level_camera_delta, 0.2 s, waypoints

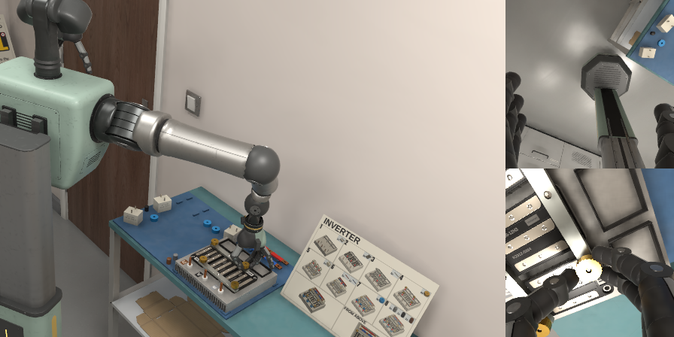R 141 1150 1416, 0 100 -1, 93 0 38, 19, tips 0 -20 144, 23 11 147, 0 17 147, -23 81 144. L -524 692 1795, 0 100 0, 94 0 -33, 126, tips 0 76 145, 23 -74 147, 0 -74 147, -23 -74 147. Base. Camera 1239, 7 49 87, 99 -14 0

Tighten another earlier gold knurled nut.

R500500500500500500512t500494500i500513499m500506499r500513492 L500500500 B500500500
